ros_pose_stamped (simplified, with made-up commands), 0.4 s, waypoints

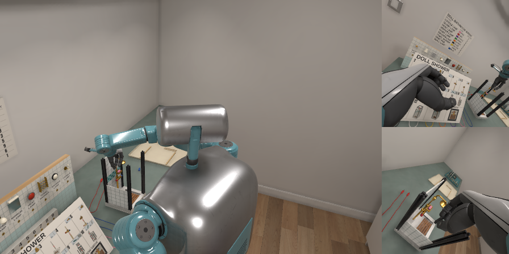R 586 -158 294, 4 -3 -100, 30 -95 4, 10, tips 15 34 125, 21 59 125, 4 60 125. L 268 315 281, 36 -90 -26, -93 -38 0, 31, tips 15 -23 125, 21 -70 125, 4 -70 125. Base. Camera -349 601 1125, 49 -74 -46, -82 -57 6
right_pose: {position: {x: 0.5862, y: -0.1576, z: 0.2938}, orientation: {x: 0.988, y: 0.150, z: 0.016, w: 0.020}}
right_gripper: {position: 0.0105}
right_thumb: {thumb_x: 0.0148, thumb_y: 0.0342, thumb_z: 0.1249}
right_index: {index_x: 0.0215, index_y: 0.0595, index_z: 0.1254}
right_middle: {middle_x: 0.0039, middle_y: 0.0597, middle_z: 0.1255}
left_pose: {position: {x: 0.2680, y: 0.3151, z: 0.2812}, orientation: {x: 0.658, y: -0.443, z: 0.505, w: 0.340}}
left_gripper: {position: 0.0313}
left_thumb: {thumb_x: 0.0154, thumb_y: -0.0233, thumb_z: 0.1247}
left_index: {index_x: 0.0209, index_y: -0.0697, index_z: 0.1252}
left_middle: {middle_x: 0.0043, middle_y: -0.0695, middle_z: 0.1252}
base: {forward: 0.0000, left: 0.0000, turn_left: 0.000}

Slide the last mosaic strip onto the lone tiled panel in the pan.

right_pose: {position: {x: 0.5878, y: -0.1657, z: 0.3526}, orientation: {x: 0.988, y: 0.150, z: 0.015, w: 0.020}}
right_gripper: {position: 0.0122}
right_thumb: {thumb_x: 0.0148, thumb_y: 0.0332, thumb_z: 0.1249}
right_index: {index_x: 0.0206, index_y: 0.0604, index_z: 0.1254}
right_middle: {middle_x: 0.0039, middle_y: 0.0602, middle_z: 0.1255}
left_gripper: {position: 0.0311}
left_thumb: {thumb_x: 0.0156, thumb_y: -0.0233, thumb_z: 0.1247}
left_middle: {middle_x: 0.0043, middle_y: -0.0693, middle_z: 0.1248}
base: {forward: 0.0001, left: -0.0002, turn_left: 0.000}
